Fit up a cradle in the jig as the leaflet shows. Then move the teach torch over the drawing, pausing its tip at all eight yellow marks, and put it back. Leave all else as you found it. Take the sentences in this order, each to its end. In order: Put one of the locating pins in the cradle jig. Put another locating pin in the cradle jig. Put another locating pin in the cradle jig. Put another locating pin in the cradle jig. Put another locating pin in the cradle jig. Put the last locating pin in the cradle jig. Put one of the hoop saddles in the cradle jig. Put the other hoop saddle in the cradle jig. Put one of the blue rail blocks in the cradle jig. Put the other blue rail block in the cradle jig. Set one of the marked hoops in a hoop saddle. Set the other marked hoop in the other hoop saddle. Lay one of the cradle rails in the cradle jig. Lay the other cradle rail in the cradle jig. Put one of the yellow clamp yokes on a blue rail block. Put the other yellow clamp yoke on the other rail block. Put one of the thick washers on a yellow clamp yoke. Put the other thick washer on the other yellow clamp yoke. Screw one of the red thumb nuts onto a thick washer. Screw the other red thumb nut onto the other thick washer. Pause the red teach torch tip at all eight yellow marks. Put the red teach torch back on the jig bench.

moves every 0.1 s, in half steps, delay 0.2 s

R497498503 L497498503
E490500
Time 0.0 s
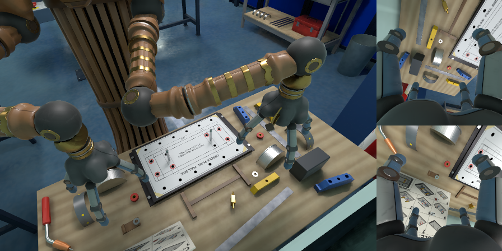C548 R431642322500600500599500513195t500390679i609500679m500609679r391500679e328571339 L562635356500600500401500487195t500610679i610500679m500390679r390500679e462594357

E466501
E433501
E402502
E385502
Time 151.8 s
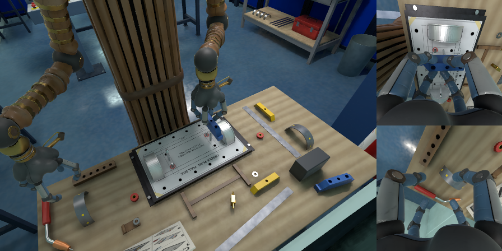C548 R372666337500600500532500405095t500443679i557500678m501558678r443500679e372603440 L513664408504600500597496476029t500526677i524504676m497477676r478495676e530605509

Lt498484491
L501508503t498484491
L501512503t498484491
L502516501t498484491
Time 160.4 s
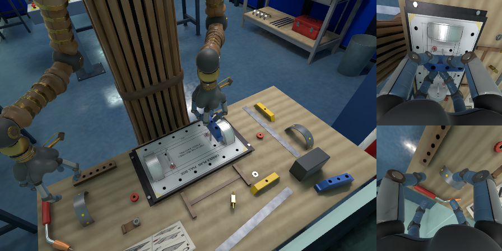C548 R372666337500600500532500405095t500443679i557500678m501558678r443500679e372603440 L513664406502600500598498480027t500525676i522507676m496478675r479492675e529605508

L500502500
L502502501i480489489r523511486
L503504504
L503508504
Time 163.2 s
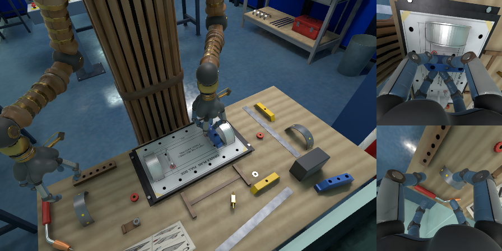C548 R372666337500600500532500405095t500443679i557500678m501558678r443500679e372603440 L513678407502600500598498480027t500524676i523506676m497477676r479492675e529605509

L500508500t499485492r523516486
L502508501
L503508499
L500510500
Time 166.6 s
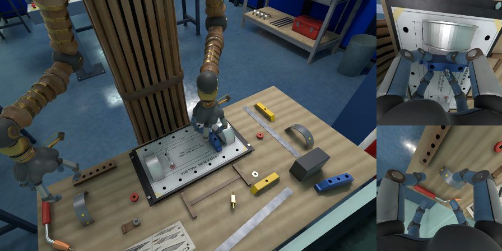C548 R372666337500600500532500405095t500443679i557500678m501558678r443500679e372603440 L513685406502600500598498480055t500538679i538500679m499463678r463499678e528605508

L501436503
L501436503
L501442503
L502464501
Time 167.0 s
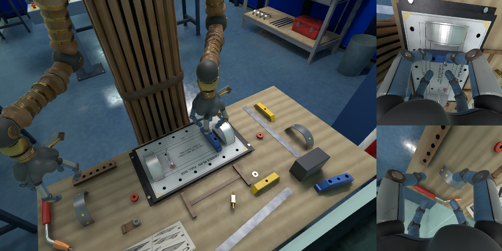C548 R372666337500600500532500405095t500443679i557500678m500558678r443500679e372603440 L513673406502600499598498480055t500537679i538500679m500463679r462499679e529605509

hold
hold
hold
hold
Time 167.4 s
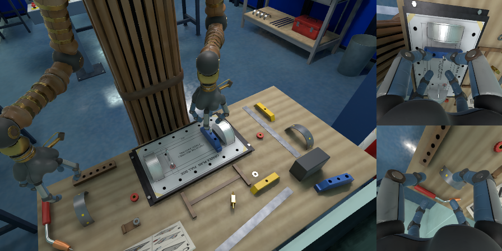C548 R372666337500600500532500405095t500443679i557500678m501558678r443500679e372603440 L513667406502600500598498480055t500537679i538500679m500463679r462499679e528605509

B500504491
B499511475
B499519458
B499525446
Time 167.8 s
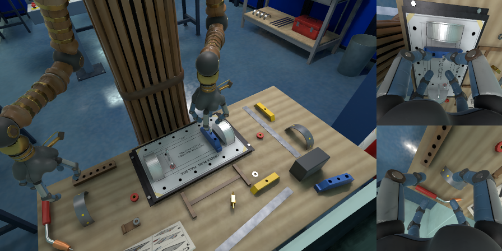C548 R369666340500600500528500404095t500443679i557500678m500558678r443500679e373603444 L512667405502600500597498476055t500537679i538500679m500463679r462499679e532605507

B499527441
B499526443
B499522452
B500515466
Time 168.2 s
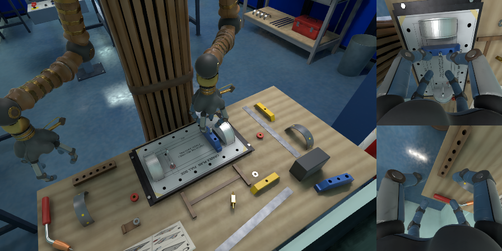C548 R360665363500600500512500401095t500443679i557500678m501558678r443500679e381603463 L512667402502600499592498460055t500537679i538500679m500463679r462499679e548605498

B500506485
hold
hold
hold
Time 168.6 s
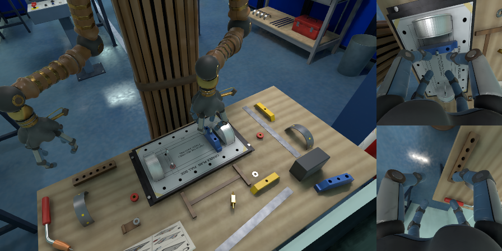C548 R357666370500600500506500400095t500443679i557500678m501558678r443500679e385603470 L512667400502600499589498455055t500537679i538500679m500463679r462499679e553605494

hold
hold
hold
hold
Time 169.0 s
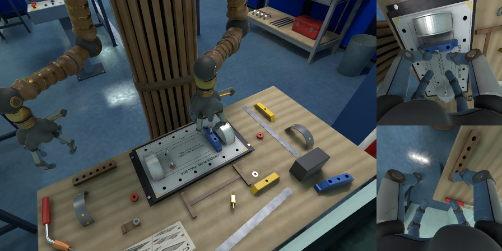C548 R356666370500600500505500400095t500443679i557500678m500558678r443500679e384603469 L511667399502600499589498455055t500537679i538500679m500463679r462499679e553605494

hold
hold
L527498492500488500500t500505500i505500500m500495500r495501500
L554496482498472501500t500511500i510500500m500489500r489501500
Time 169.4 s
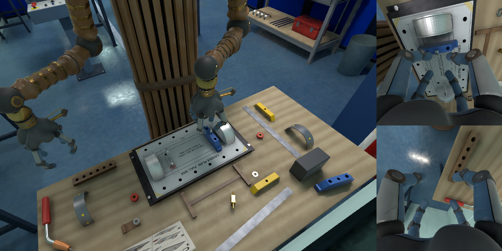C548 R356666370500600500506500400095t500443679i557500678m500558678r443500679e384603470 L511667400502600499589498455055t500537679i538500679m500463679r462499679e553605494

L573492476497460503500t500512500i512500500m500488500r488500500
L587488471497454503500
L587486471497448503500
L582488472497444503500r498500500
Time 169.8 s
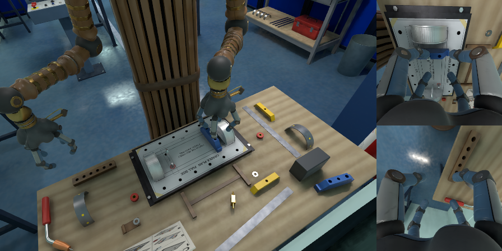C548 R356666370500600500506500400095t500443679i557500678m501558678r443500679e384603469 L523666395501600499597499477077t500549679i548500679m500452679r452500679e551605495

L576488473497444503500
L574488472497446503500
L573490476497446503500
L571490477497444503500
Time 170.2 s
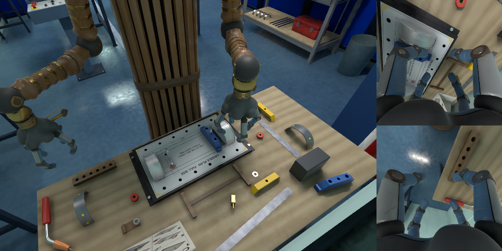C548 R356666370500600500506500400095t500443679i557500678m501558678r443500679e384603470 L541663388498600496598503519081t500550679i551500679m500450679r449500679e545607494

L571490477497444503500
L569492477499446504500
L567492477499446504500
L567492477499444506500
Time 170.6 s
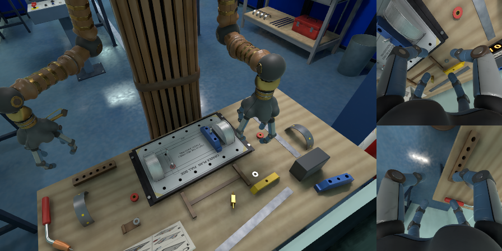C548 R356666370500600500506500400095t500443679i557500678m501558678r443500679e384603470 L559661381496600494578507562081t500550679i551500679m500450679r449500679e539609485

L565492478499444506500
L564492480501446506500
L562490480501446506500
L562490480501446506500
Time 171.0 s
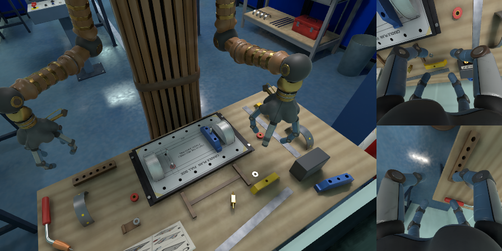C548 R356666370500600500506500400095t500443679i557500678m500558678r443500679e384603470 L573659376494599491544511589081t500550679i551500679m500450679r449500679e536611474

L564490482501446506500
L566492482501444506500
L565492478501444506500
L563492476503446507500
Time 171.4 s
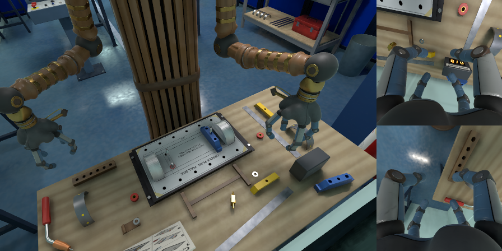C548 R356666370500600500506500400095t500443679i557500678m500558678r443500679e384603470 L587657371492599489502511599081t500550679i551500679m500450679r449500679e535611462

L565490476502446509500
L567490477502446509500
L569490475502446509500
L570488473502446509500e515478417
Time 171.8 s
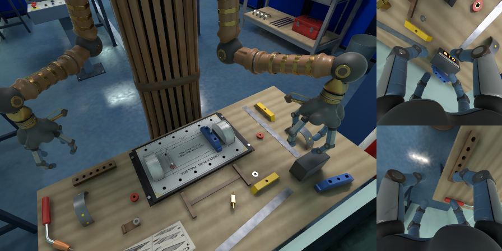C548 R356666370500600500506500400095t500443679i557500678m500558678r443500679e384603470 L600656365490599487464508593081t500550679i551500679m500450679r449500679e537610450

L574488474504446507500
L574490474504446507500
L582490474504446509500
L587490469504446509500
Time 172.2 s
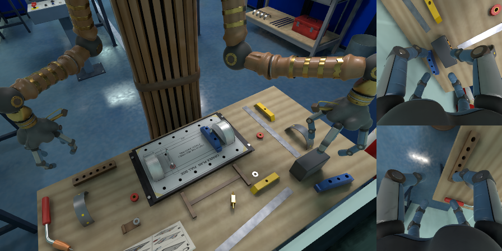C548 R356666370500600500506500400095t500443679i557500678m501558678r443500679e384603470 L619654358487598485425501566081t500550679i551500679m500450679r449500679e543603427

L588504467504448509500
L578526467504454507500
L542558471501474502500
L503582478500492498500
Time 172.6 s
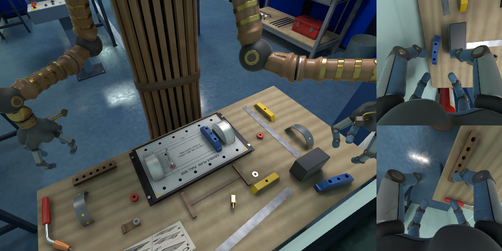C548 R357666370500600500506500400095t500443679i557500678m501558678r443500679e384603470 L637656351484597483406490532081t500550679i551500679m500450679r449500679e555592410

L486580489
L487560493
L490534498
hold
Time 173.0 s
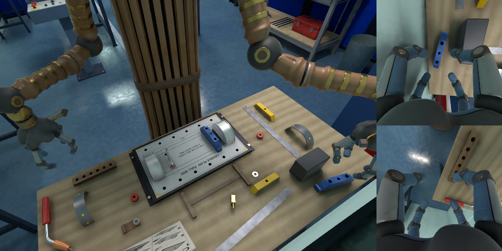C548 R357666370500600500506500400095t500443679i557500678m500558678r443500679e384603470 L637671347484597483405490529081t500550679i551500679m500450679r449500679e557591409

hold
L500500502
L500502502
L497514497
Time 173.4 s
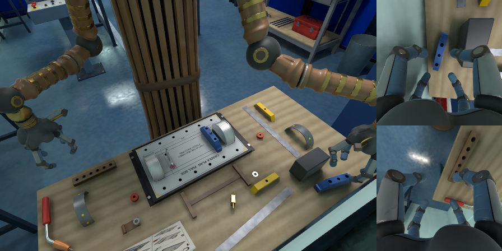C548 R357666370500600500506500400095t500443679i557500678m501558678r443500679e384603470 L637673346486597483405491529081t500550679i551500679m500450679r449500679e557592410

L493528494
L494540492499498498500
L491548494
L491548496
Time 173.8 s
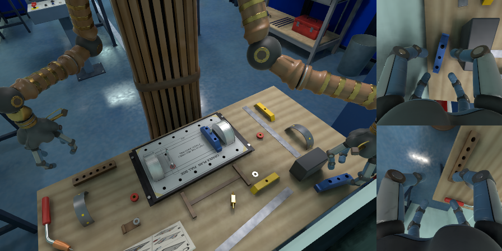C548 R356666370500600500506500400095t500443679i557500678m501558678r443500679e384603470 L636678345486597483405491529081t500550679i551500679m500450679r449500679e558592410

L490544498
L490536498
L492526498
L496512499
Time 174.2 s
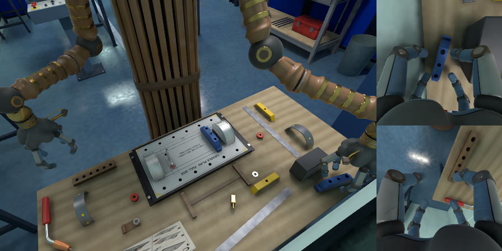C548 R357666370500600500506500400095t500443679i557500678m501558678r443500679e384603470 L634690344486598483404492528081t500550679i551500679m500450679r449500679e559591410

hold
hold
hold
hold
Lt500495500i494500500m500505500r506500500
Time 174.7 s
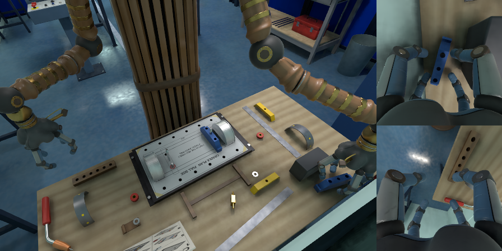C548 R356666370500600500506500400095t500443679i557500678m501558678r443500679e384603470 L633692343487598482404492528081t500550679i551500679m500450679r449500679e559591410

hold
Lt500495500i494500500m500505500r506500500
Lt500496500i494500500m500505500r506500500
Lt500496500i494500500m500505500r506500500
Lt500496500i494500500m500505500r506500500
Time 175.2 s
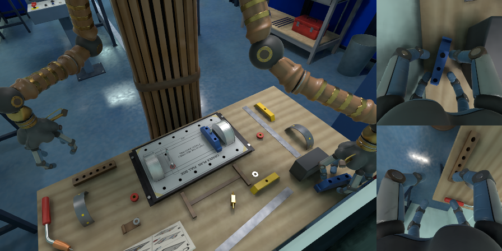C548 R357666370500600500506500400095t500443679i557500678m501558678r443500679e384603470 L633692343487598482404492528071t500545679i545500679m500455679r455500679e559591410

Lt500495500i494500500m500505500r506500500
Lt500501500i494500500m500501500r506500500
Li494500500r506500500
Li494500500r506500500
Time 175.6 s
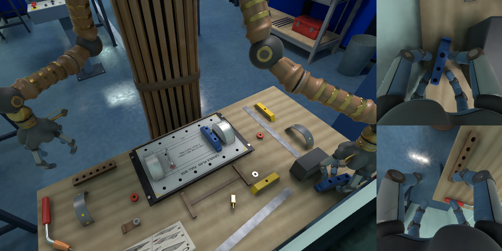C548 R356666370500600500506500400095t500443679i557500678m501558678r443500679e384603470 L633692343487598482404492528062t500541679i537500679m500460679r464500679e559591410

Li494500500r506500500
Li494500500r506500500
Li494500500r506500500
Li494500500r506500500
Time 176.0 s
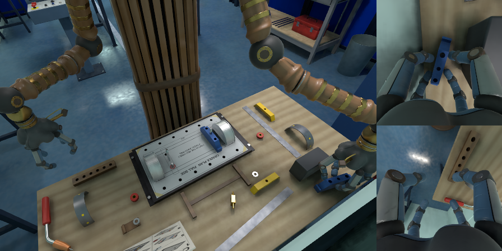C548 R357666370500600500506500400095t500443679i557500678m501558678r443500679e384603470 L634692343487598482404492528064t500543679i529500679m500459679r471500679e559591410

Li494500499r506500499
Li494500499r502500499
Lt500496499i493500497m500507498r508500497
Lt500487496i481500490m500519493r519500490
Lt500480492i471500482m500529487r530500482
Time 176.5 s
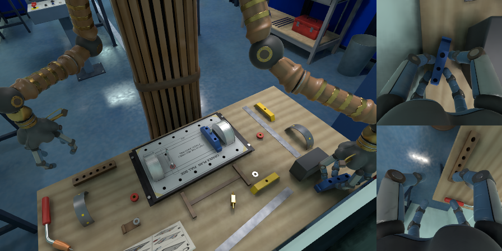C548 R357666370500600500506500400095t500443679i557500678m501558678r443500679e384603470 L633692343487598482404492528064t500543679i524500680m500459679r475500680e559591410

Lt500481491i468501479m498527486r532499479
Lt500487494i468504479m495518491r532496479
Lt500492496i469508479m494511495r533492478
L498494501i470510480m494509496r533490478
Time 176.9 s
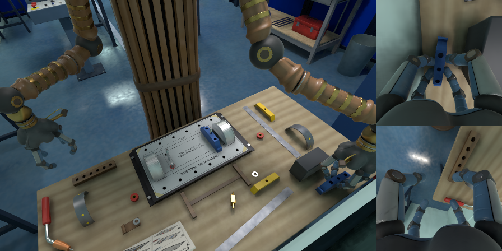C548 R357666370500600500506500400095t500443679i557500678m500558678r443500679e384603470 L633692343487598482404492528035t500530675i520495677m504475673r478505678e560591410

Li470511480r532489479
Li470512480m493509496
Li471513481r532488479
Li471514481r532487479
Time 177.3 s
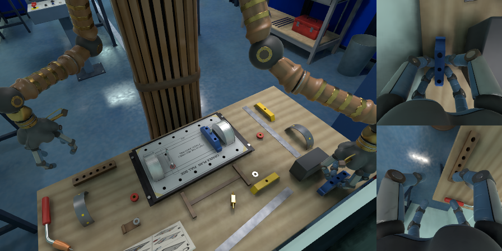C548 R357666370500600500506500400095t500443679i557500678m501558678r443500679e384603470 L633692343487598482404492528034t500530674i520495677m503476673r478506678e559591410

L501492502i471515481m492509496r532486479
L503476505i472516481r531486479
L506454510i472517481r531485479
L509432516m491509496e487502495
L512412519t500493497i472518480m491508496r532484478e487500493
L512398519i472519480m490508496r532483478e491500494
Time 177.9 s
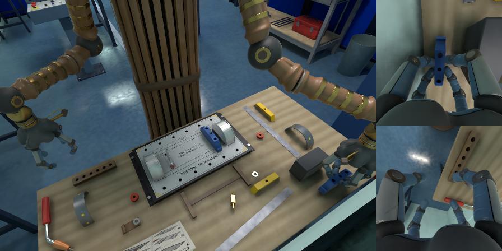C548 R357666370500600500506500400095t500443679i557500678m501558678r443500679e384603470 L634685345487598482404492528034t500530674i520495677m503476673r478505678e557592411

L512392521
L511388523
L502392525501502502500m489508496r532482477
L462428522502510500500
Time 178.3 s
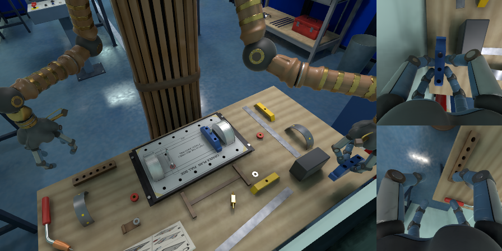C548 R357666370500600500506500400095t500443679i557500678m500558678r443500679e384603470 L637666348487598482404493528035t500530675i520495677m503476673r478505678e554593411

L418466518502518499500
L394490516502522499500i471519480m488507497r533482477
L388498513502524499500
L386502515502526499500
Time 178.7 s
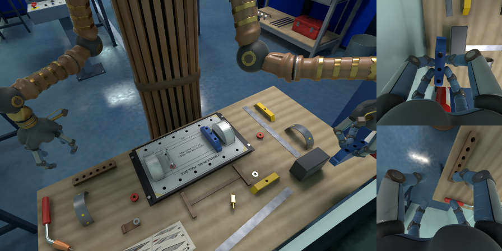C548 R357666370500600500506500400095t500443679i557500678m501558678r443500679e384603470 L626650353487598484407494537035t500530675i520495677m503476674r478505678e544599419

L385502516502528499500
L385504518502528499500m487508496
L382508520500530498500
L384506520499532498500
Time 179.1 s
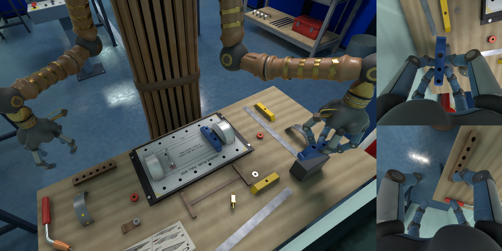C548 R356666370500600500506500400095t500443679i557500678m500558678r443500679e384603470 L604651355488598487415496552035t500530675i520495677m503475674r478505678e537605432

L386504523499534498500i471519479m486507496
L386504523499534498500
L386504523499534498500
L386502521500534500500
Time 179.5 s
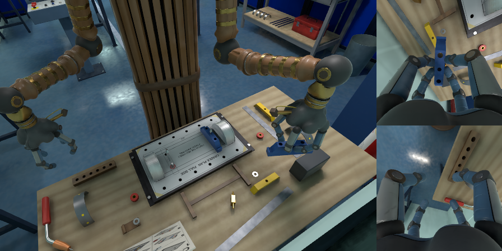C548 R356666370500600500506500400095t500443679i557500678m501558678r443500679e384603470 L575652360490599490432500573035t500530675i520495677m503475674r478505678e534611457

L389502519500534502500
L391500518498536501500
L391500518498536501500e515500532
L387500517498534501500
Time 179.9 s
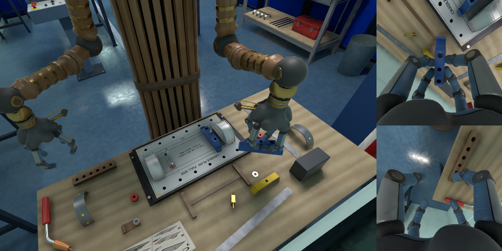C548 R356666370500600500506500400095t500443679i557500678m501558678r443500679e384603470 L550653364489599492453502588035t500530675i520495677m503475674r478505678e536611469

L387500517500534502500
L389502519501534502500
L389502519501534502500
L389502517501532504500
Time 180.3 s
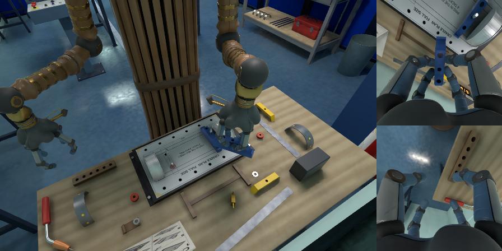C548 R356666370500600500506500400095t500443679i557500678m501558678r443500679e384603470 L525654367488599494478503597035t500530675i520495677m503475674r478505678e538611472

L387502517503530505500
L389502517503530505500
L391500520503528505500
L390500522503526505500
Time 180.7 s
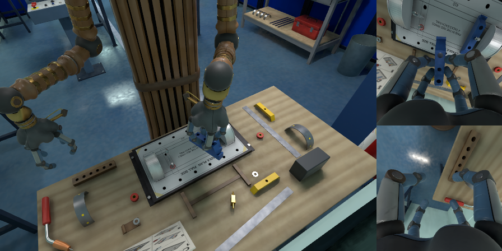C548 R356666370500600500506500400095t500443679i557500678m501558678r443500679e384603470 L503655370485599498499501600035t500530675i520495677m502475674r478505678e536611470

L395504521505524503500
L404504517511520498500t501494497m485507496r533482476
L416506515515516495500
L446520510513510497500
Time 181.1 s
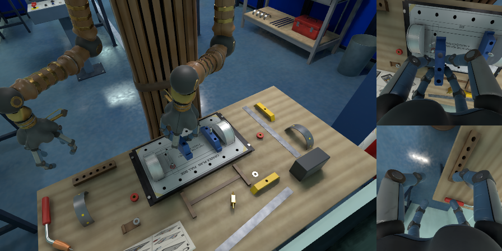C548 R356666370500600500506500400095t500443679i557500678m501558678r443500679e384603470 L478656375484599505519498598035t500530675i520495677m502475674r478505678e531611464

L478532505509506498500
L499522504
L503504503
hold
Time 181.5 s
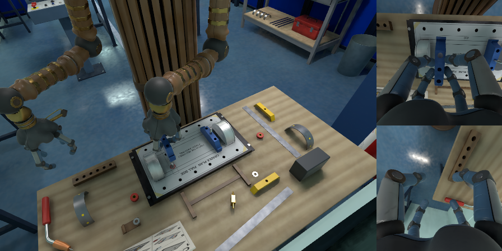C548 R356666370500600500506500400095t500443679i557500678m500558678r443500679e384603470 L465662377489598516528487595035t500530675i520495677m502475674r478505678e523611456

hold
hold
hold
hold
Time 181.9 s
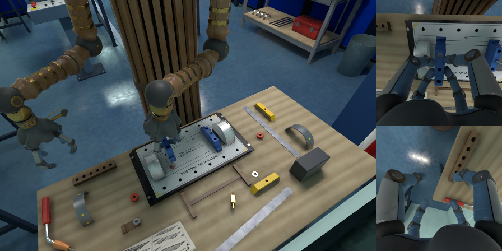C548 R356666370500600500506500400095t500443679i557500678m501558678r443500679e384603470 L465663377488598516528488595035t500530675i520495677m502475674r478505678e523611456

hold
hold
L502498500
L500500498499496498500
L500502500
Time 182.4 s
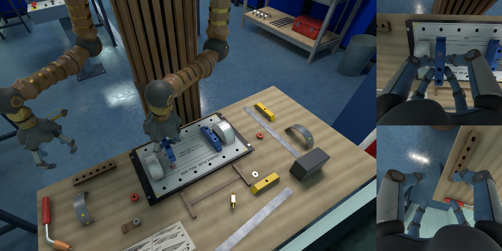C548 R356666370500600500506500400095t500443679i557500678m501558678r443500679e384603470 L465663377488598516528488595035t500530675i520495677m502475674r478505678e523611456

L500504502
L501508502
L503508503
L503506503
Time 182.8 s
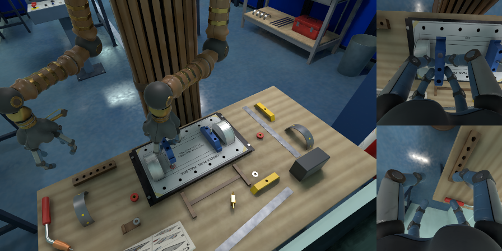C548 R356666370500600500506500400095t500443679i557500678m500558678r443500679e384603470 L465664376489598515526488596035t500530675i520495677m502475674r478505678e523611456

L501506502
L501510502t501495498m486508496
L501514502
L503496503
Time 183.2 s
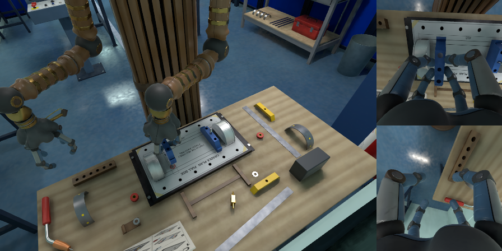C548 R356666370500600500506500400095t500443679i557500678m500558678r443500679e384603470 L465666376489598515526488596035t500530674i520495677m502475674r478505677e523611456

Lt500491495i473505482m498515491r529495482
hold
hold
Li474507483m497513493r530492482
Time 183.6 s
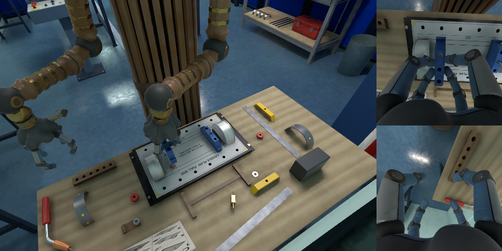C548 R356666370500600500506500400095t500443679i557500678m501558678r443500679e384603470 L465666376489598515526488596034t500530674i519494677m503476673r478507677e523611456

Li474508484m497511494
L501494502r529490482
L502488500i474509484
L500486500
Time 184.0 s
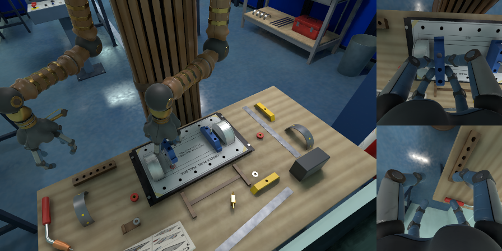C548 R356666370500600500506500400095t500443679i557500678m500558678r443500679e384603470 L465666377489598515526488596032t500529673i519493676m503478672r479508677e523611456

L498490500500506500500i474510484m496511494r530489481
L498496500500510500500
Li474511483
L501498502r530488481
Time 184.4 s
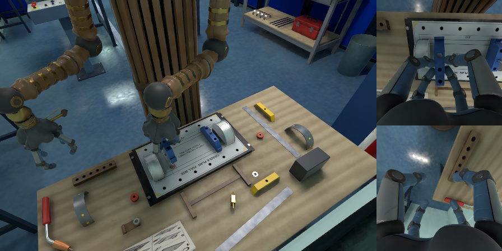C548 R356666370500600500506500400095t500443679i557500678m501558678r443500679e384603470 L465664376489598516530488595032t500529673i519493676m503478672r479508677e523611455

L503502503i474512483m495511494
L503506503
L501506502r530487480
L500506502i474513483
